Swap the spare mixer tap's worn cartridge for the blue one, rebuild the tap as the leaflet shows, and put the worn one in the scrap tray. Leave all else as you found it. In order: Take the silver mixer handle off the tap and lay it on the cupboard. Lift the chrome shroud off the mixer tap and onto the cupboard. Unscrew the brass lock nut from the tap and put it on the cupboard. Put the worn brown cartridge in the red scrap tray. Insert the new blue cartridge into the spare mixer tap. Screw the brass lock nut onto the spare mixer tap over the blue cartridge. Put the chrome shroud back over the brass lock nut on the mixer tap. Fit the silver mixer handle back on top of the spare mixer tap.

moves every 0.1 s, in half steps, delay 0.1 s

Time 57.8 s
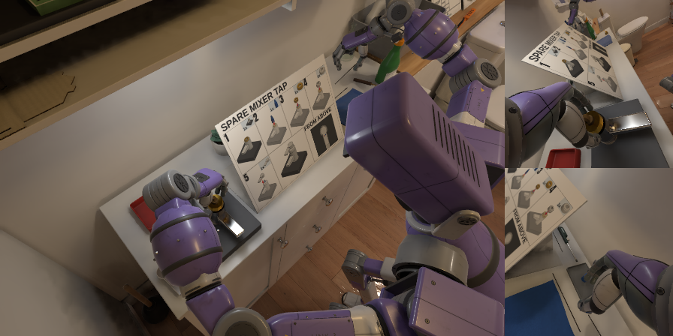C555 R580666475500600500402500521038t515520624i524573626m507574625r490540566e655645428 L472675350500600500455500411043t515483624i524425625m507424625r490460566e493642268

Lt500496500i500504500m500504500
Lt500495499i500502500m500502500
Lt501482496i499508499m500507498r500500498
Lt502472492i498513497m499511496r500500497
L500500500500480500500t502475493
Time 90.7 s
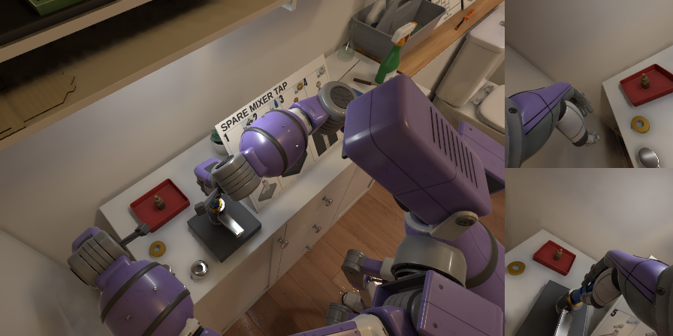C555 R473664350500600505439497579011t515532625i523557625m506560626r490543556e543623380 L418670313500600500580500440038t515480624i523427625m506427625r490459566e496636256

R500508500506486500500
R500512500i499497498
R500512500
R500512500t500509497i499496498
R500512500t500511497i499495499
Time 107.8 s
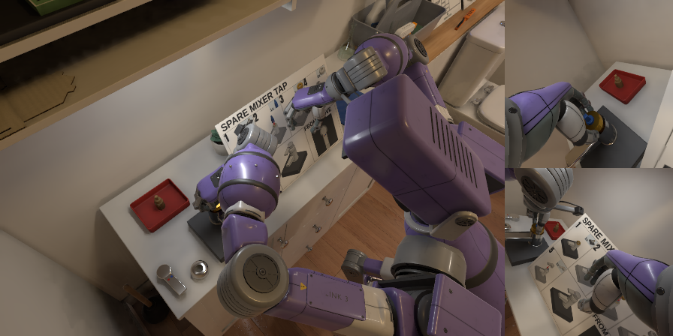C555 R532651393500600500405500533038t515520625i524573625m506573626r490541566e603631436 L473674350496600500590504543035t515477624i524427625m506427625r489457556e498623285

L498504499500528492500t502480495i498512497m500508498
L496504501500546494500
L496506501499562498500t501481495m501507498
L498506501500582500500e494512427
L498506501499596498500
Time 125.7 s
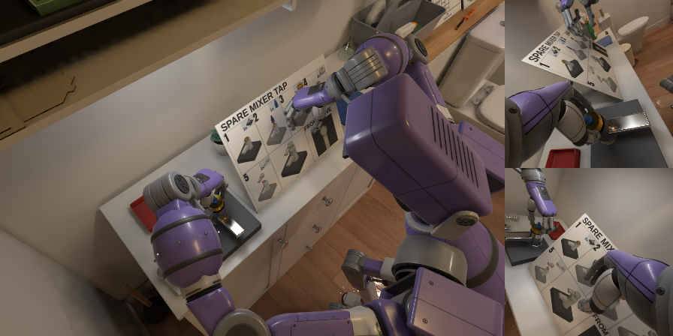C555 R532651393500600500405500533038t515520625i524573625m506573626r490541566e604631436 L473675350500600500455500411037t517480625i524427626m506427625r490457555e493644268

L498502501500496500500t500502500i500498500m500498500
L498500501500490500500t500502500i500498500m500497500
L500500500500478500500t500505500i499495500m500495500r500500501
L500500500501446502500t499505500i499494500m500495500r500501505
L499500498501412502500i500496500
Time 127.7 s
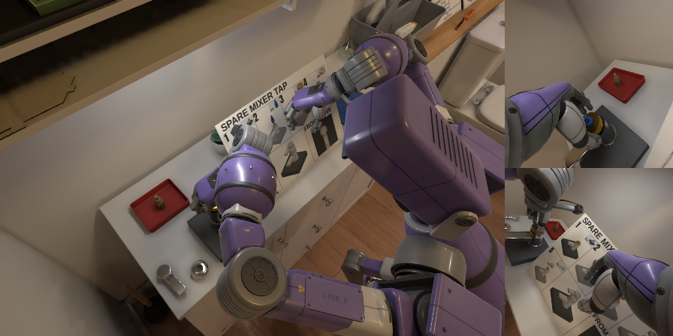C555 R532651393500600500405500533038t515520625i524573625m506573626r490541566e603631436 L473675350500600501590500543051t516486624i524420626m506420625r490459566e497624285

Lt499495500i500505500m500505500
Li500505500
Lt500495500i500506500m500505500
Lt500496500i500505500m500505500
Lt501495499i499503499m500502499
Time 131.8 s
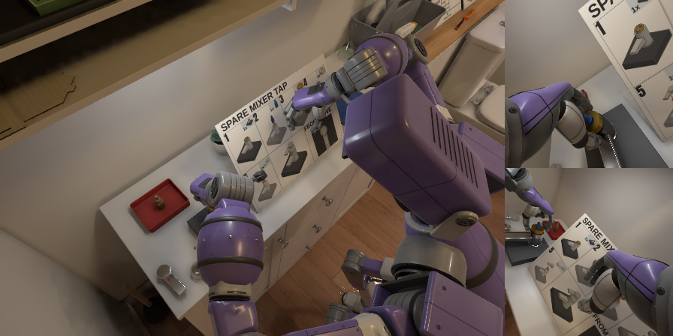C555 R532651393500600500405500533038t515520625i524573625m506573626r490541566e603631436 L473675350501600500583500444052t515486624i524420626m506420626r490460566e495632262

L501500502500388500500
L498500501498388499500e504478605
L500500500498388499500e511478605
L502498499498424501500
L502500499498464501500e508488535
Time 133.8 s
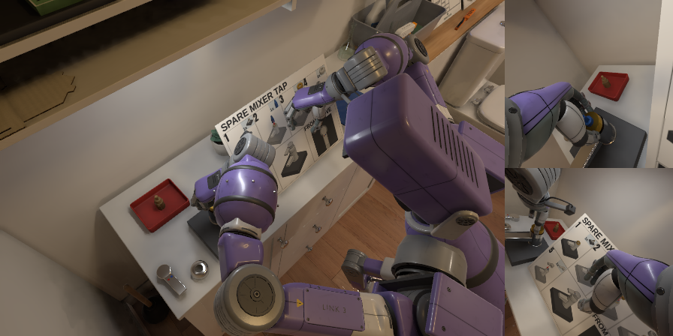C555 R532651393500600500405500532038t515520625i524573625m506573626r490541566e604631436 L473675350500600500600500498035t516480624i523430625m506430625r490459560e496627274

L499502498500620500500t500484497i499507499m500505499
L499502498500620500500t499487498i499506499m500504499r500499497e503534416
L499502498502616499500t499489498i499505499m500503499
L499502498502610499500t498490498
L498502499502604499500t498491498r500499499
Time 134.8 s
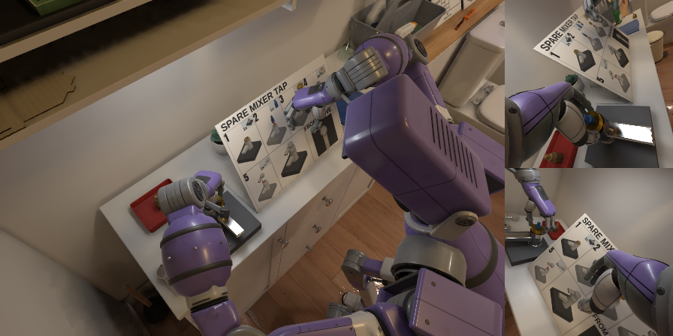C555 R532651393500600500405500533038t515520625i524573625m506573626r490541566e603631436 L473675350500600500464500407036t516479624i524428625m506429625r490457555e493643265

L499502498500524500500m500506498
Lt499488498
hold
Lt500492499i500506499m500504499
Lt500498500i500501500m500501500
L498500501500498500500t500501500i500499500m500499500
L498500501500496500500t500501500i500499500m500499500
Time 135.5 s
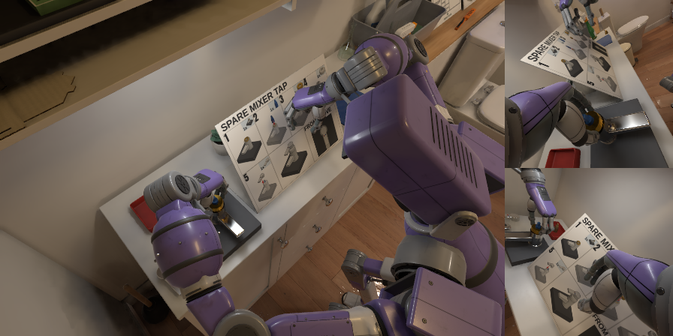C555 R532651393500600500405500533038t515520625i524573625m506573626r490541566e603631436 L473675350500600500455500411037t515479624i524427625m507428625r490457555e493644267

L498500501500494500500t500502500i500498500m500498500
L500500500500488500500t500503500i500498500m500498500
L499500498500470500500t500506500i499494500m500494500r500501503
L499500498500436500500t500505500i499495500r500501505
L499500498500406500500r500501505
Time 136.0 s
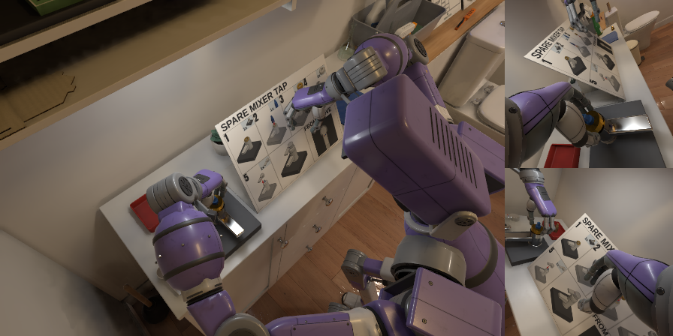C555 R532651393500600500405500533038t515520625i524573625m506573626r490541566e603631436 L472675350500600500471500404047t515484624i524422625m507423625r490457557e494643262

L502500499500394500500i500499500r500501505
L502500501500390500500r500501505e512460468
L503500503502392499500r500501504
L501498502502394499500r500501503
L501500502502390499500
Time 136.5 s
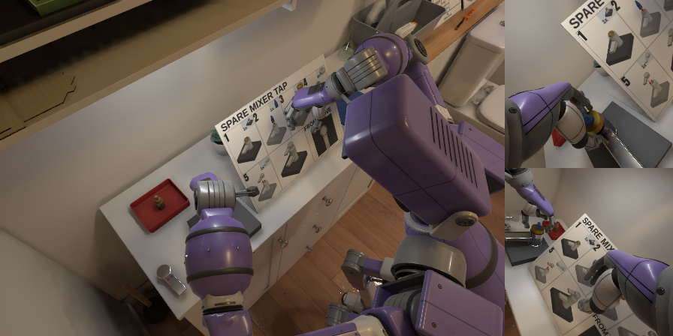C555 R532651393500600500405500533038t515520625i524573625m506573626r490541566e603631436 L473676350500600500559500419051t515486624i523420625m507420625r490459565e496635257

L501500502500390500500e496464568
L501500502498390501500
L500498500498386501500
L500500500498386501500e505480607
L500502500498392501500e515468598
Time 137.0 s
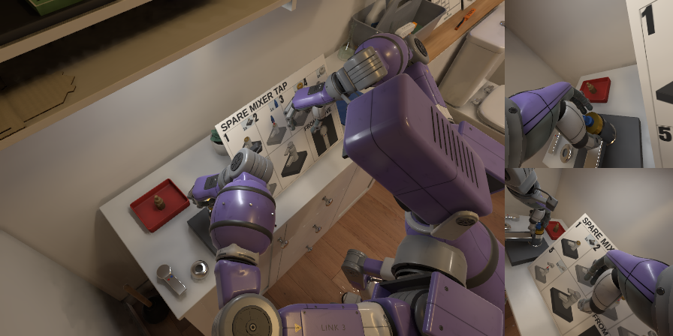C555 R532651393500600500405500533038t515520625i524573625m506573626r490541566e603631436 L472675350500600501600500504051t515486624i523420625m507420625r490460566e495628277

L502500501498432501500
L502498499498472501500
hold
hold
Lt500497500i500503500m500503500
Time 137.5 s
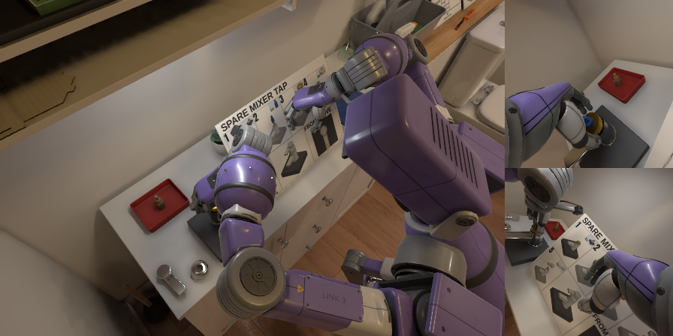C555 R532651393500600500405500533038t515520625i524573625m506573626r490541566e603631436 L472675350499600500590500543051t515486624i523420625m507420625r490460566e497625285

Lt500495500i500505500m500505500
Lt500495500i500505500m500505500
Lt500495500i500505500m500505500
Lt501500500i500501500m499500500
Lt501491499i500504499m500504499r500500499
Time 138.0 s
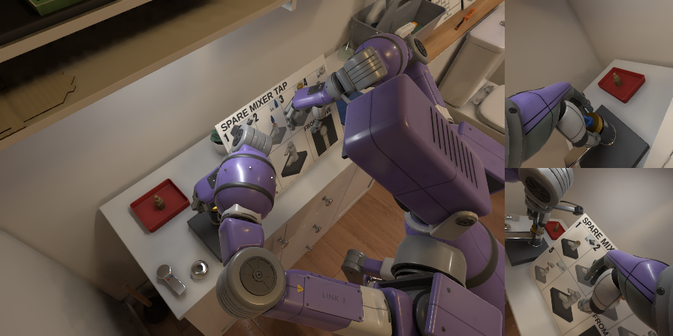C555 R532651393500600500405500533038t515520625i524573625m506573626r490541566e603631436 L473675350500600500590500543041t515482624i523426625m507427625r490460566e497625285

Lt502478495i499509498m500509497r500500497
Lt503467490i499515496m500515495
Lt502473492i499511497m499511496r500500497
Lt502476494i499511498m499511497r500500497
L498500501500506500500t502478494i499510498m500510497
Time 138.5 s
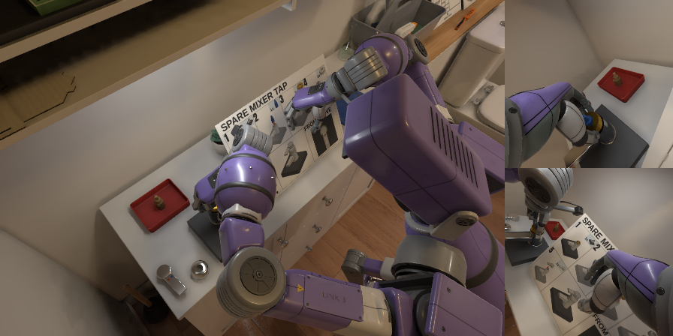C555 R532651393500600500405500533038t515520625i524573625m506573626r490541566e603631436 L473676350500600500590500543035t515479624i524429625m506429624r490460562e497625285

L498500499500546500500t502480495i499509499m500509498r500499497e496496457
L498502499500588500500t501483496i499507499m500507498r500499497
L498502499500612500500t501485497i499506499m500506499e494510398
L498502499500618500500t500487498i499505499m501505499r500499497
L499502498500620500500t499489498i499504499m501504499
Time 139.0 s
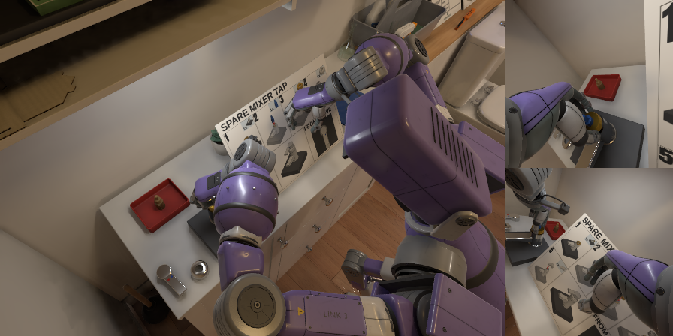C555 R532651393500600500405500532038t515520625i524573625m506573626r490541566e603631436 L473675350500600500599500483036t516480624i524430625m506429625r490459558e496627267

L499502498502616499500t499489498i499503499
L499502498502612499500t499490498m500503499r500499499e504534441
L498502499502608499500t499489498i499505499m500504499
L498502499500604500500t499487497i499506499m500506498
L496502499500604500500t499484497i499508499m500507498
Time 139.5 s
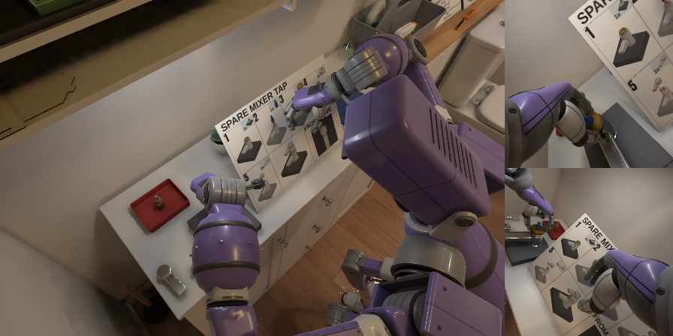C555 R532651393500600500405500533038t515520625i524573625m506573626r490541566e603632436 L473676350500600500541500409036t516479624i524428625m506428625r490457556e496636255

L498502499500606500500e484550540
L498502499499610498500
L498502501501598498500t498486497
L498502501502556499500t497488497
Lt497489498i499507499m500506499
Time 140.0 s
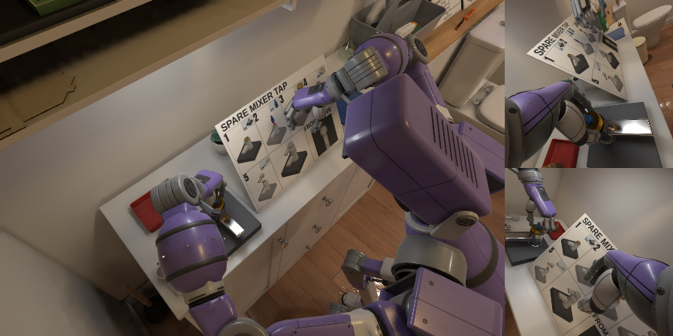C555 R532651393500600500405500533038t515520625i524573625m506573626r490541566e603631436 L473676350500600500457500410036t517479624i524428625m506428625r490457555e493645267

Lt497489498
Lt497490498
Lt499494499i500504499m500503499
L498502501500498500500t500499500i500501500m500501500
L498502499500496500500t500501500i500499500m500499500
L498500499498496501500t500501500i499498500m500498500
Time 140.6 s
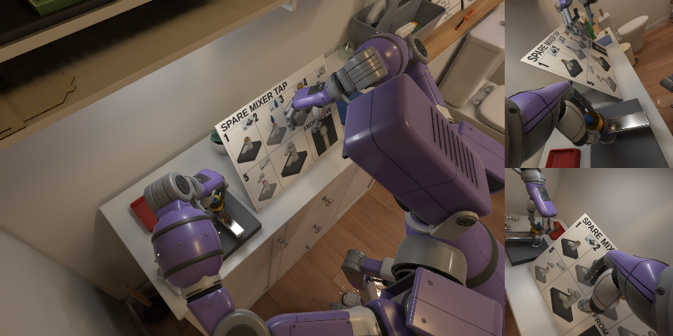C555 R532651393500600500405500533038t515520625i524573625m506573626r490541566e603631436 L473675350500600501455501411037t517480624i524427626m506428625r490457555e493645267

L498500501498492501500t500502500i499498500m500498500
L498500501500486500500t500503500i500498500m500498500
L499502498500464500500t499506500i500494500m500495500r500501503e505490465
L499502498500430500500i500495500m500495500r500502506
L502500499500404500500t499503500r500503507
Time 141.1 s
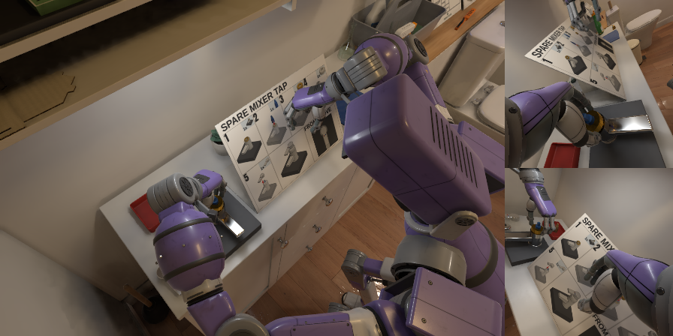C555 R532652393500600500405500533038t515520625i524573625m506573626r490541566e603632436 L472676350500600499474499404047t516484624i524422626m506423626r490458557e494643261

L502498501502396499500r500502506
L502498501502394499500r500500505
L501498502502396499500e508458498
L500500500502394499500
L500500500500390500500
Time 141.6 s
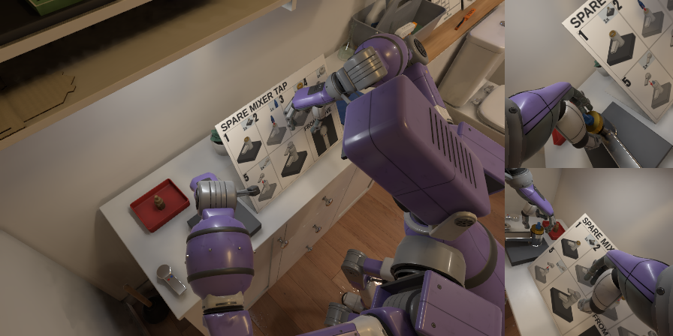C555 R532651393500600500405500533038t515520625i524573625m506573626r490541566e603631436 L472676350500600500560500420051t515486624i524420626m506420626r490459566e496634257

L501500502500388500500
L501498502500388500500e498466588
L500500500498388501500
L500500500498386501500
L502502501498394501500e512480601
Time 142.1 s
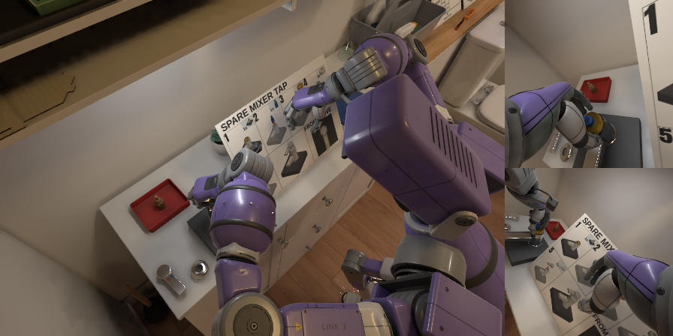C555 R532651393500600500405500533038t515520625i524573625m506573626r490541566e603631436 L472675350500600501600500505051t515486624i524420626m506420626r490459566e495628277

L502500501498434501500
hold
hold
hold
Lt500496500i500504500m500504500
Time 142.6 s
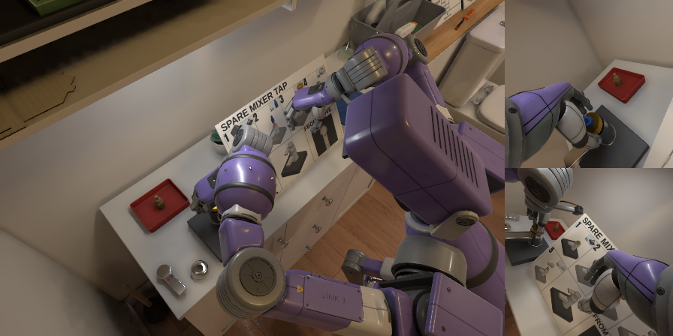C555 R532651393500600500405500533038t515520625i524573625m506573626r490541566e603631436 L472675350499600500590501543051t515486624i524420626m506420626r490459566e497626285

Lt500491500i500509500m500509500
Lt500498500i500501500m500501500
Lt500487498i499506499m500506498r500500499
Lt502474493i499511497m500510496r500500497
Lt503461486i498519495m500518493
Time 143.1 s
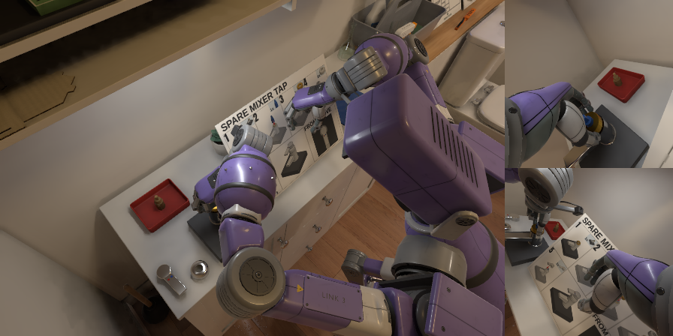C555 R532651393500600500405500533038t515520625i524573625m506573626r490541566e604631436 L473676350500600500590500543038t515480624i523427625m506427625r490459565e497626285

Lt503462486r500500497
Lt503461485i498518495m499519494r500500497
L497500497500510500500
L497500497500548500500t503462485m499518494r500499497
L497502497500590500500t503464486i499516496m500516494r500499497e493502417
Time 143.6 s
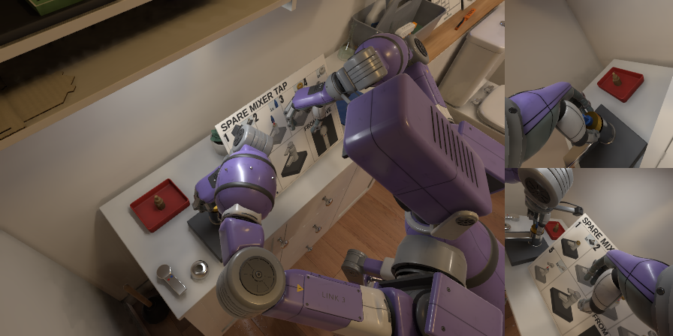C555 R532651393500600500405500533038t515520625i524573625m506573626r490541566e604631436 L473676350500600500595500531034t516478624i523429625m505429624r490459560e496626282

L497502497500614500500t502467489i499514497m500515495
L497502497500616500500t501469490i499512497m500513496r500499497
L498502499500616500500t500471491i499512497m500512496e500536404
L497502497500610500500t500473492i499511498m500511497r500499498
L495500497502588499500t499475493i499510498
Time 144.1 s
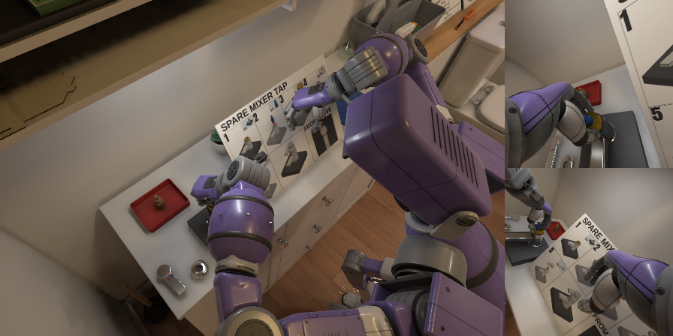C555 R532651393500600500405500533038t515520625i524573625m506573626r490541566e604631436 L473676350500600499583500444034t517478624i524429625m506429624r490457556e496632259

L496502499502564499500t499476493m500511497e503518468
L496502499502554499500m500510497
L498500499500550500500i499510498
L498500499500550500500t497474492i499511497m500511496
L498500499500552500500t496473492i499512497
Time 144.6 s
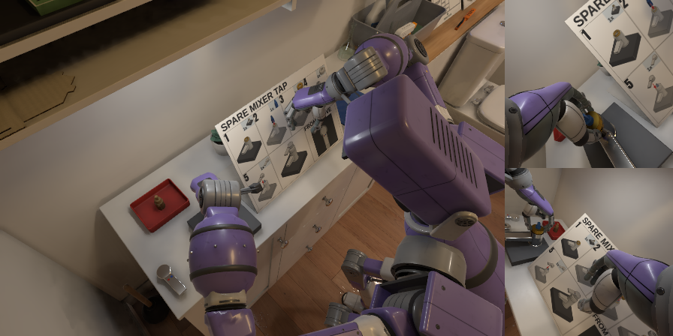C555 R532651393500600500405500533038t515520625i524573625m506573626r490541566e603631436 L473676350500600500542500409035t519478624i524428625m506429625r490457556e496636255

L498500501502550499500t495472491i499513497m500512496
L498500501500552500500t495471491i499514497
L500500500500552500500t493471491m500512496
L500500500500550500500e494508523
L500500500500538500500t491471490
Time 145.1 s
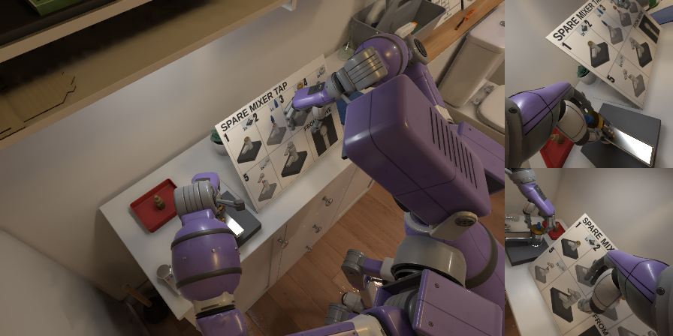C555 R532651393500600500405500533038t515520625i524573625m506573626r490541566e603631436 L473676350500600500501500400034t523477624i524427625m505430624r490457556e495640258

L500502500500526500500t488472491
L500502500500520500500
L502500501500520500500t493474491
L502500501500520500500t493475492m501510497
L502500501500520500500i498515496m502510497
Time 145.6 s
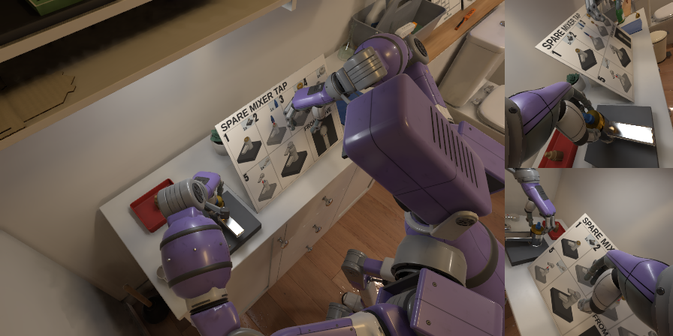C555 R532651393500600500405500533038t515520625i524573625m506573626r490541566e603631436 L472676350500600500481500402034t518477624i524427626m505430624r490457556e494642261

L504500501500518500500t492475492m502509497
L500500500500498500500t491476492
hold
Lt499477493
Lt504479494
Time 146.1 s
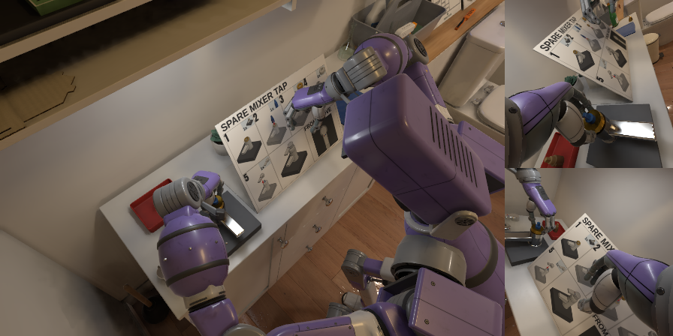C555 R532651393500600500405500533038t515520625i524573625m506573626r490541566e604631436 L472676350500600501478501403032t509475623i525427625m506431624r490457556e494642261

hold
L504498499500502500500
L508498498498512501500t505479494
L513498496498526499500
L515498496498534499500t506478494
L515498496498534499500
L512498497498526499500t504477493i498517496
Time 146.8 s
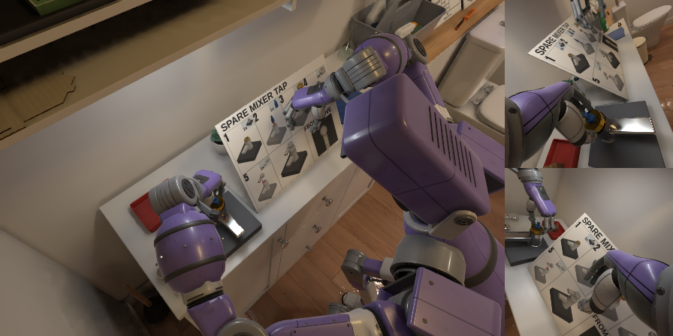C555 R531652393500600500405500533038t515520625i524573625m506573626r490541566e604631436 L472676350499600501462500407032t513476624i524426625m505431624r490457556e493643266

L509498495
hold
hold
L507498494499516498500
L507498494499526498500t503476493i498518496m501509497
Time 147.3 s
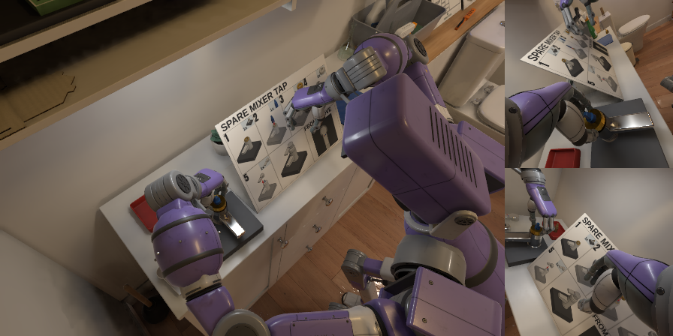C555 R532652393500600500405500533038t515520625i524573625m506573626r490541566e604631436 L473676350500600500453500412032t514475624i524425625m505431624r490457556e493644268

L507498494498522501500
hold
hold
L501498498500500500500t500478493i498520495
hold
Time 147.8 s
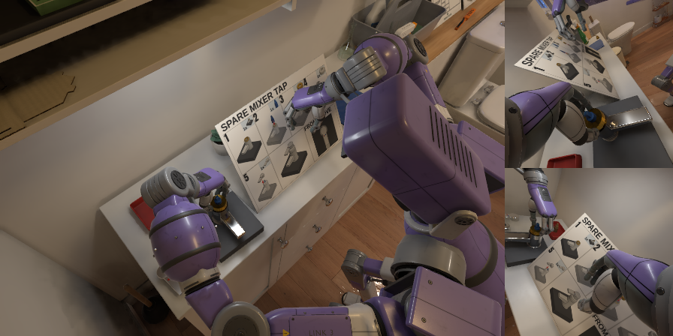C555 R532652393500600500405500533038t515520625i524573625m506573626r490541566e604631436 L473675351500600500445500416032t516475624i523425626m505431624r490457556e493644270

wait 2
L500500500500500500500
hold
Lt498477493
hold
Lt498478494i499518496
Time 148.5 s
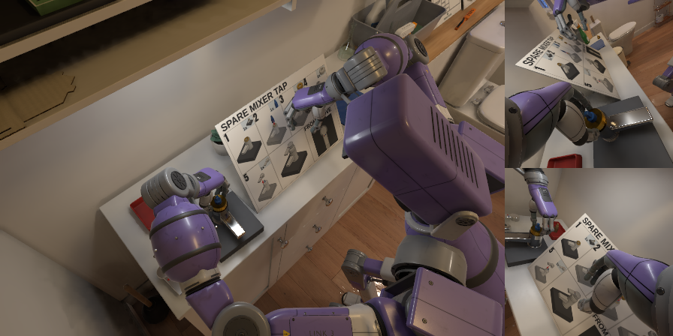C555 R532651393500600500405500533038t515520625i524573625m506573626r490541566e604631436 L473676351500600501446501416032t517476624i523425625m506432624r490457556e493644270

L503498495500502500500t499489498i499509499m500504499
L504498493498506499500t501500500i499500500m500499500
L504498493t500501500i500499500
Lt500502500i500499500m501498500
L505498495500504500500t500502500i500499500m501499500
Lt500503500i500498500m500499500
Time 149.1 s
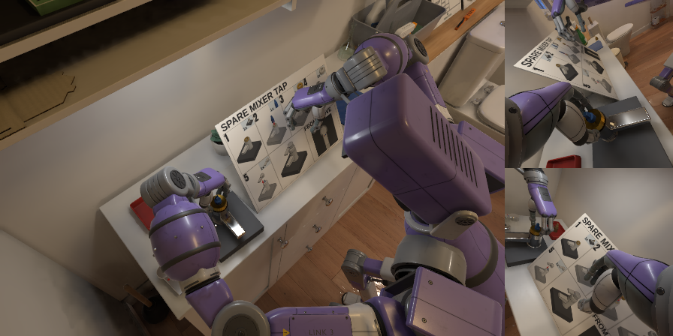C555 R532651393500600500405500533038t515520625i524573625m506573626r490541566e604631436 L474675350500600500443500418039t517478624i523422626m506427625r490457556e493644271

L501498496t499510500i500492499m500491499r500502504
L499498498t499515500i501486499m501484499r500503506
Lt499513500i501490500m501482499r500502508
Li501496500m501492500
L500500500i500502500m500500501r500500504
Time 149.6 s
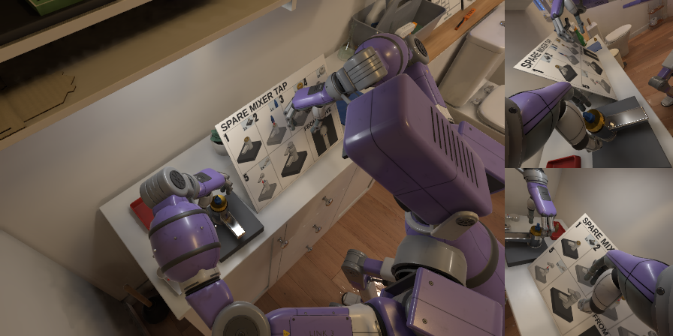C555 R532651393500600500405500533038t515520625i524573625m506573626r490541566e604631436 L474675350500600500443500418069t515493624i524410625m506409624r490460563e493644271

L500490500
L499474498500498500500t500501500
L500452500500494500500i500501500r500500501
L500434500500490500500
L496430485500484500500
